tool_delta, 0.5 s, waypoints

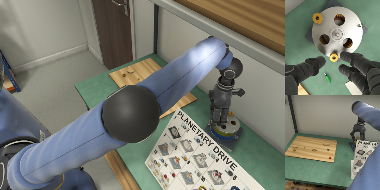R 298 729 589, 0 100 0, -4 0 -100, 28, tips 0 -26 176, 15 25 178, -15 25 178. Base. Camera 844, -1 71 71, 100 2 0

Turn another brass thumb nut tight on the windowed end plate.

R501507501500500391501t500500500i500500500m500500500 B500500500
